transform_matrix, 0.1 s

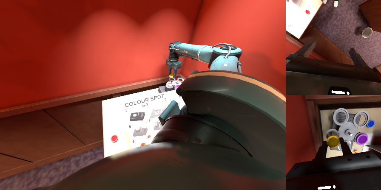R 323 -707 178, -7 -14 -99, -94 35 2, 40. L 434 165 490, 0 0 -100, 0 100 0, 110. Base. Head -50 44. Camera 82 -63 584, 46 -55 -70, -77 -64 0
right matrix: -0.339 -0.938 -0.069 0.323 -0.928 0.345 -0.136 -0.707 0.152 0.018 -0.988 0.178; gripper: 0.040
left matrix: -1.000 0.000 0.000 0.434 0.000 1.000 0.000 0.165 0.000 0.000 -1.000 0.490; gripper: 0.110
base: 0.000 0.000 0.000
head: -0.872 0.771

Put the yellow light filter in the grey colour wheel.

right matrix: -0.338 -0.938 -0.075 0.320 -0.928 0.345 -0.142 -0.716 0.159 0.022 -0.987 0.165; gripper: 0.031
left matrix: -1.000 0.000 0.000 0.435 0.000 1.000 0.000 0.165 0.000 0.000 -1.000 0.490
